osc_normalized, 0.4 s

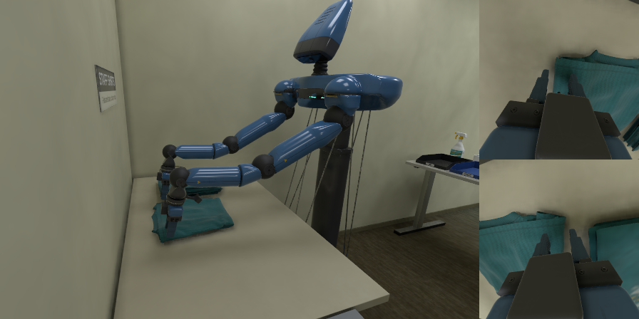R 757 -170 52, 19 14 -97, 0 -99 -14, 41. L 756 156 52, 19 -14 -97, 0 -99 14, 41. Base. Camera 806 1026 571, -34 -90 -27, -94 34 3

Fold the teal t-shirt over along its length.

[0.003, 0.002, -0.155, 0.000, 0.000, 0.000, 0.20, 0.003, 0.003, -0.151, 0.000, 0.000, 0.000, 0.17, 0.000, 0.000, 0.000]
